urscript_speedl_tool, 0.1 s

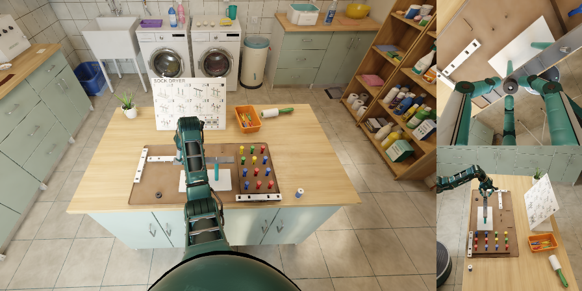R -119 655 509, 0 100 0, 40 0 -92, 37, tips 0 -26 152, 24 14 152, -23 14 153. Base. Head 5 49. Camera 1714, 0 75 66, 100 0 0

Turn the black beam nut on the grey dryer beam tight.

speedl(in_tool([-0.002, 0.008, 0.005, -0.02, 0.00, -2.04]), a=5)
rq_move(190)
set_thumb([0.000, 0.000, 0.000])
set_index([0.000, 0.000, 0.000])
set_middle([0.000, 0.000, 0.000])
set_base([0.000, 0.000, 0.00])
set_head([0.00, 0.00])
